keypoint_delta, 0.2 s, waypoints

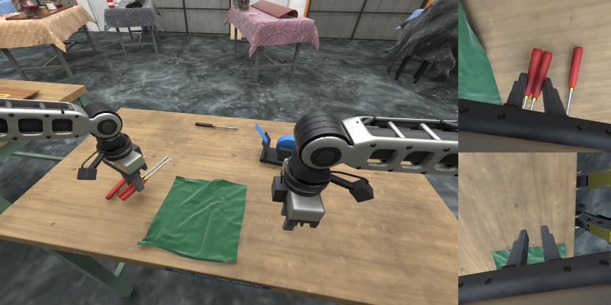R 122 373 203, 0 100 0, -9 0 -100, 22. L -261 430 336, 0 100 -1, -85 0 52, 27. Base. Camera 1324, 0 68 73, 100 0 0

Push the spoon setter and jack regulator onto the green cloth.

R501500499498500502498500502 L537496475527500491473500510 B500500500
